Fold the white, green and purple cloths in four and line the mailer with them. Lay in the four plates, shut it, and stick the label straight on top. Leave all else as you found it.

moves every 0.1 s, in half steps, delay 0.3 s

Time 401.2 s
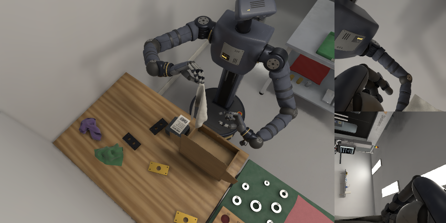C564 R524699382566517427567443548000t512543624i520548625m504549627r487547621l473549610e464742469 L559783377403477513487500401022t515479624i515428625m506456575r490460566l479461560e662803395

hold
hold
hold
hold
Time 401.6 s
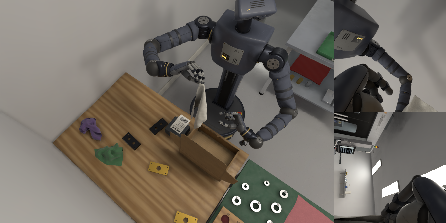C564 R524699382566517427567443548000t512543624i520548625m504549627r487547621l473549610e464742469 L559783377403477513487500401022t515479624i515428625m506456575r490460566l479461560e662803395

hold
hold
hold
hold
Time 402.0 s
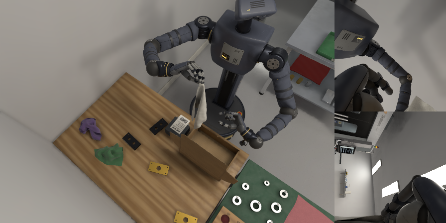C564 R524699382566517427567443548000t512543624i520548625m504549627r487547621l473549610e464742469 L559783377403477513487500401022t515479624i515428625m506456575r490460566l479461560e662803395

hold
hold
hold
hold
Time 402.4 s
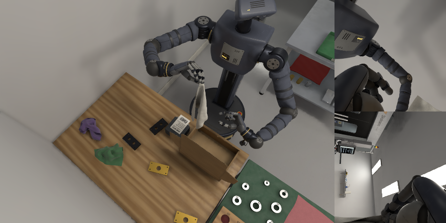C564 R524699382566517427567443548000t512543624i520548625m504549627r487547621l473549610e464742469 L559783377403477513487500401022t515479624i515428625m506456575r490460566l479461560e662803395

hold
hold
hold
hold
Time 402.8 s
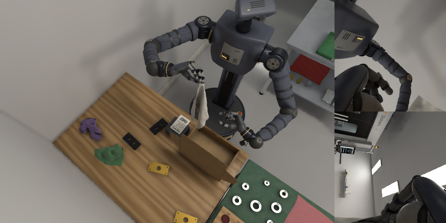C564 R524699382566517427567443548000t512543624i520548625m504549627r487547621l473549610e464742469 L559783377403477513487500401022t515479624i515428625m506456575r490460566l479461560e662803395

hold
hold
hold
hold
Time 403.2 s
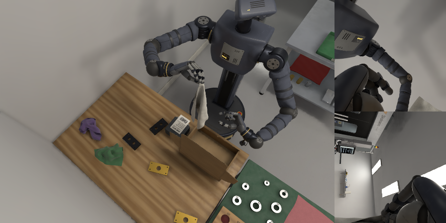C564 R524699382566517427567443548000t512543624i520548625m504549627r487547621l473549610e464742469 L559783377403477513487500401022t515479624i515428625m506456575r490460566l479461560e662803395

hold
hold
hold
hold
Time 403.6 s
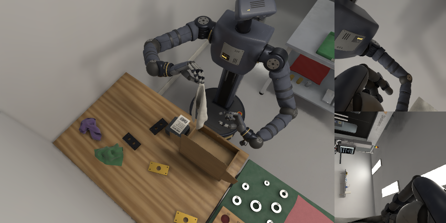C564 R524699382566517427567443548000t512543624i520548625m504549627r487547621l473549610e464742469 L559783377403477513487500401022t515479624i515428625m506456575r490460566l479461560e662803395

hold
hold
hold
hold
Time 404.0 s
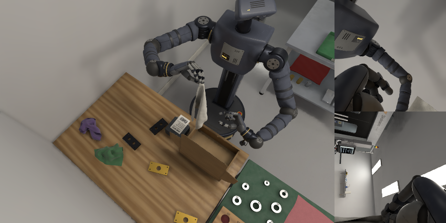C564 R524699382566517427567443548000t512543624i520548625m504549627r487547621l473549610e464742469 L559783377403477513487500401022t515479624i515428625m506456575r490460566l479461560e662803395

hold
hold
hold
hold
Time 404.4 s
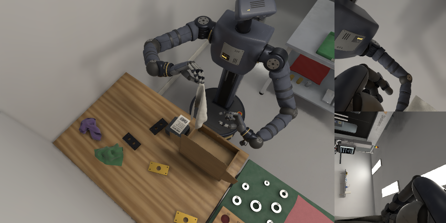C564 R524699382566517427567443548000t512543624i520548625m504549627r487547621l473549610e464742469 L559783377403477513487500401022t515479624i515428625m506456575r490460566l479461560e662803395

hold
L503500500504500498500
R503500500 L504500501510498498500
R504498498501500498500 L507500501518496497500
R505498497 L509498502527496496500
R504500495503502497500 L510498501529496496500
